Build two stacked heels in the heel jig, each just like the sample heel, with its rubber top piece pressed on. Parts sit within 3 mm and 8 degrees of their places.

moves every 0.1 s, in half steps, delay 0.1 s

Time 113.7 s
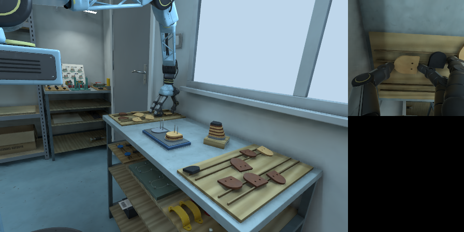C514 R493567539501600498419500441059t500458676i530607670m500540678r470606671e478426451

Ri500493503r500494503
Ri500496502r500497502
hold
Ri500496501r500498501
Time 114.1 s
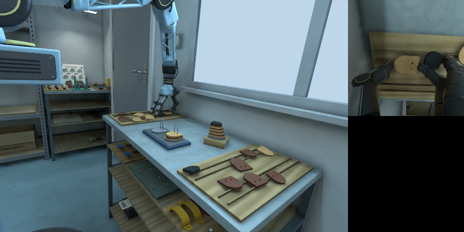C514 R493567539501600498419500441059t500458676i530598675m500540678r470600675e478426451

Ri500497501r500500499
hold
Ri500499500r500499500
Rr500496502
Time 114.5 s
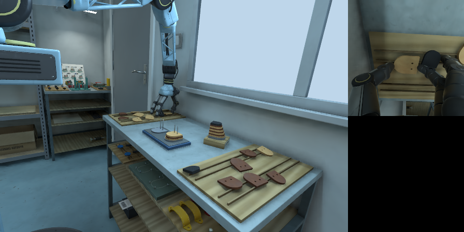C514 R493567539501600498419500441059t500458676i530595676m500540678r470599674e478426451

hold
hold
hold
R501494498
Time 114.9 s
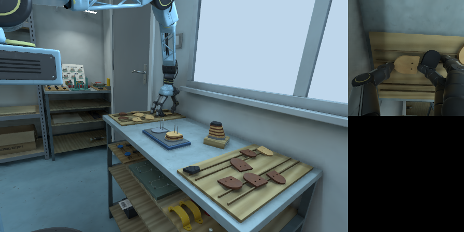C514 R493567539501600498419500441059t500458676i530594676m500540678r470596676e478426451

R501486498
R499480498
R496478499
R494482498
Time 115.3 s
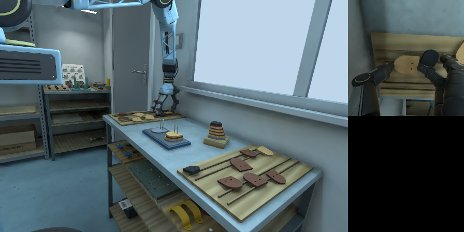C514 R493564539501600498419500441059t500458676i530594676m500540678r470596676e478424450

R495486496
R497490497
hold
hold
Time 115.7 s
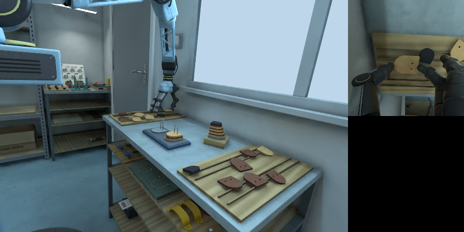C514 R492561539501600498419500441059t500458676i530594676m500540678r470596676e477421449

hold
R492494498
R484486491
R472476480500502500500
R467470470499506502500
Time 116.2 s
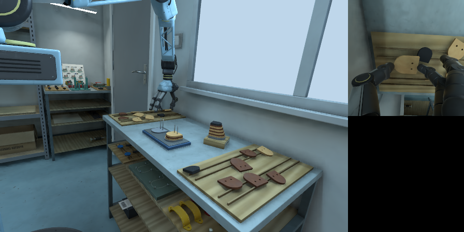C514 R491560538501600498419500441059t500458676i530594676m500540678r470596676e477419449

R464468465501516502500
R467472462502526501500
R473474455500530500500
R475476454501532502500
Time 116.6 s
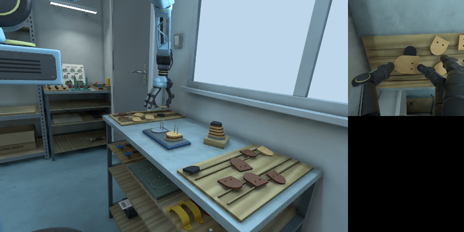C514 R483553531501600499413500451059t500458676i530594676m500540678r470596676e473408444

R479476455501534502500
R481478457501536502500
R482480462501534502500
R487484465502534501500
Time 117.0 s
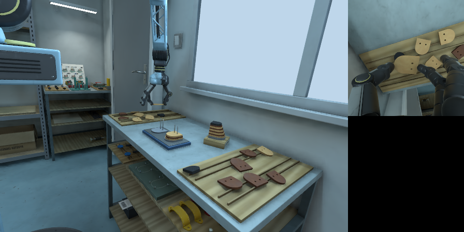C514 R478548521500600501403500475059t500458676i530594676m500540678r470596676e469397439

R494490467500534500500
R496494470500534500500
R502496471502534501500
R502496471502534501500
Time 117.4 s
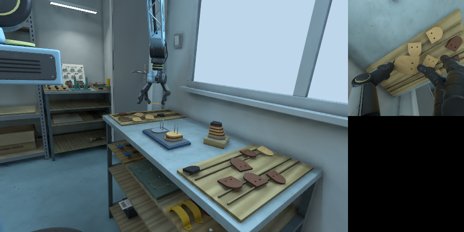C514 R476546514501600502400501502059t500458676i530594676m500540678r470596676e464389437

R504496470500534500500
R502496469501534498500
R502496471502534499500
R501494475502534499500
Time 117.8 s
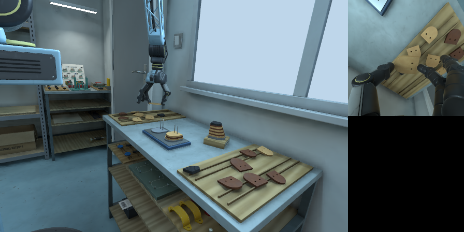C514 R477545507502600503404501528059t500458676i530594676m500540678r470596676e460385435

R499498475502534501500
R499498475502534499500
R501496473501534498500
R502496471501534498500
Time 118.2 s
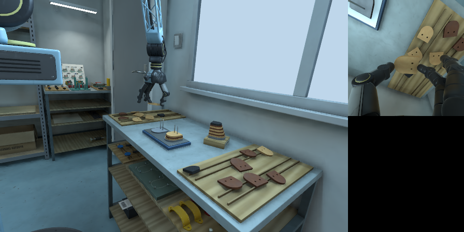C514 R477545502504600505415500552059t500458676i530594676m500540678r470596676e455380435

R502498471502534499500
R500498471502534499500
R500498471500534500500
R501496473500534500500
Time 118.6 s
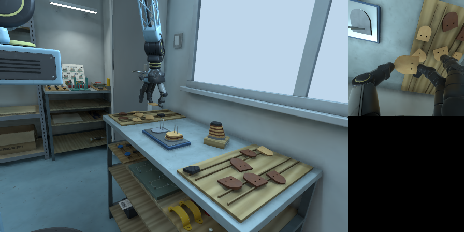C514 R477544495506600506432500573059t500458676i530594676m500540678r470596676e450377435

R503496474501534498500
R503498474501534496500
R504500472499534498500
R504498472499534498500
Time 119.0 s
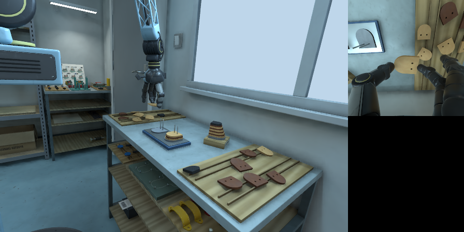C514 R478544489508600504453500588059t500458676i530594676m500540678r470596676e445374436

R504498470499534496500
R502500471501534496500
R503500474501534498500
R504500472499534498500
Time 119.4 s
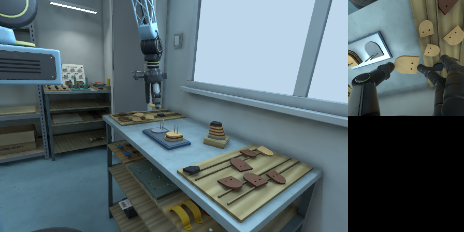C514 R478543483511599502478500598059t500458676i530594676m500540678r470596676e439373437

R502498471499534498500
R504496472499534498500
R504496470499534498500
R504498470499534496500
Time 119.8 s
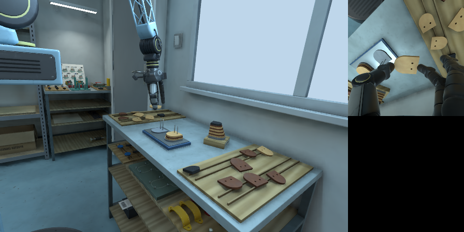C514 R479543477513599499504501600059t500458676i530594676m500540678r470596676e435372439

R504498472501534496500
R506500472501534498500
R508500471499534498500
R506500472499534498500
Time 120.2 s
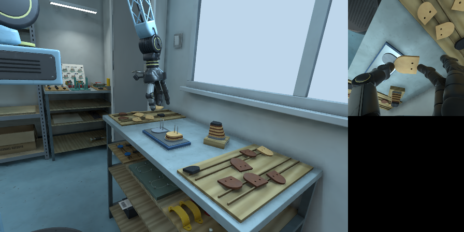C514 R480543471514599496531500595059t500458676i530594676m500540678r470596676e431371440

R504500470499534498500
R510500465499534498500
R513500462499536498500
R513500460499534498500
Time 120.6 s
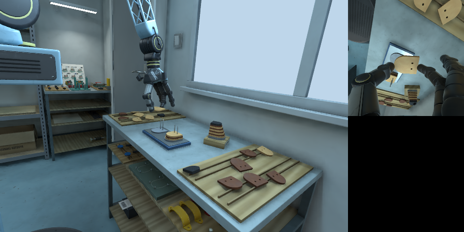C514 R482543464514599491555500584059t500458676i530594676m500540678r470596676e429371442

R516500459499534498500
R518504459498532499500
R515514469498524499500
R512522480498516499500
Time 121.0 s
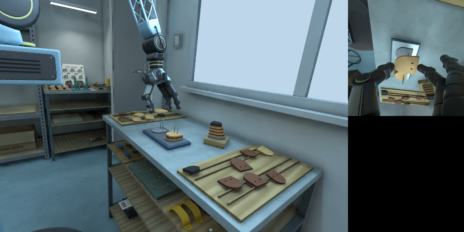C514 R485543455512598487574500567059t500458676i530594676m500540678r470596676e430372442

R505522489498510499500
R500518494
hold
hold
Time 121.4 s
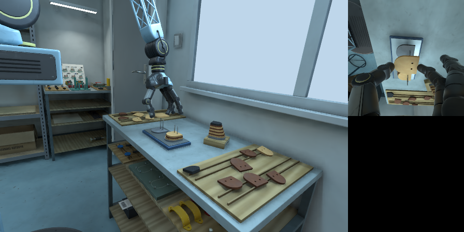C514 R487548452511598485580500560059t500458676i530594676m500540678r470596676e432375445

R500500500
hold
hold
R500504500
R500506500502502501500
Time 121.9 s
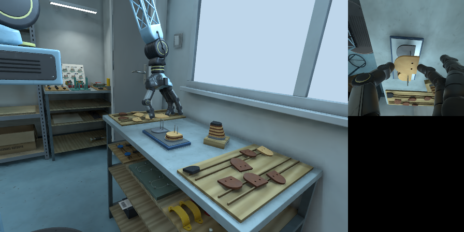C514 R486548452511598485580500560059t500458676i530594676m500540678r470596676e433375445

R500508500
R501506498
R500506500
R500506500
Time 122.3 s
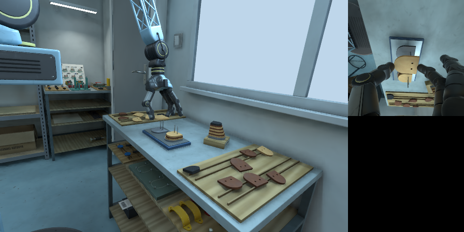C514 R486550452511598486580500560059t500458676i530594676m500540678r470596676e434376446

R500506500
hold
R498502501
R498504499
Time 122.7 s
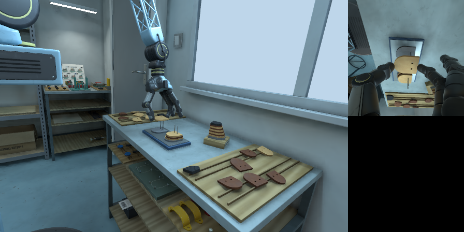C514 R486551452511598486580500560059t500458676i530594676m500540678r470596676e435377446

R500504500
R500504500
R500504500
R500504500
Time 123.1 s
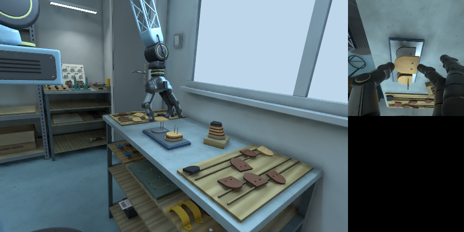C514 R486552452511598486580500560059t500458676i530594676m500540678r470596676e435378447

R498506499
R498508499
R500508500
R500508500
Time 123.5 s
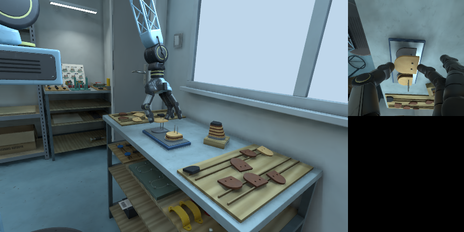C514 R486553452511598486580500560059t500458676i530594676m500540678r470596676e435379447

hold
hold
hold
R500502500
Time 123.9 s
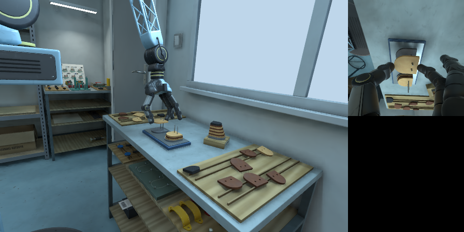C514 R486554452511598486580500560059t500458676i530594676m500540678r470596676e436380448

R500506500
R500510500
R502510501
R502510501
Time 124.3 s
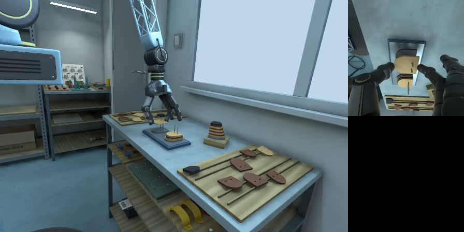C514 R486556452511598486580500560059t500458676i530594676m500540678r470596676e437380449

R500512500
R498512499
R500510500
R500510500
